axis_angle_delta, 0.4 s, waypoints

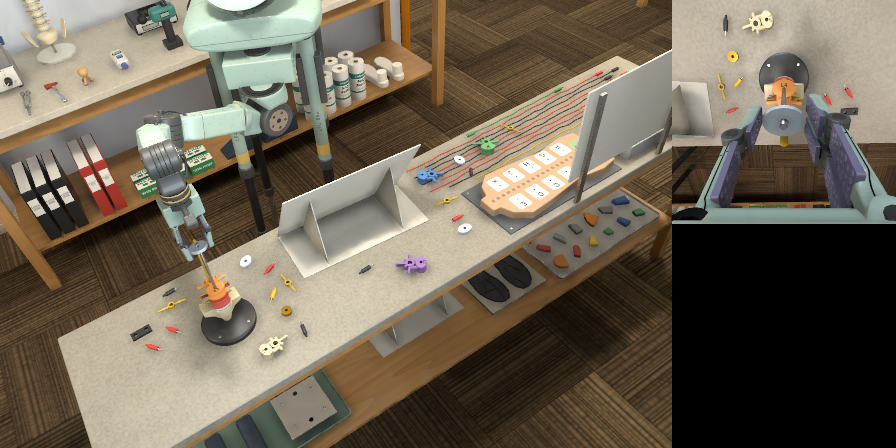R 787 -132 1079, 5 3 -100, 47 -88 0, 44. Base. Camera 1714 262 2039, -70 -5 -71, 4 99 -11

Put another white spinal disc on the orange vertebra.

position: -0.7 -0.4 -5.4; rotation: 0.48 -0.88 -0.01 26.5; gripper: 4.1
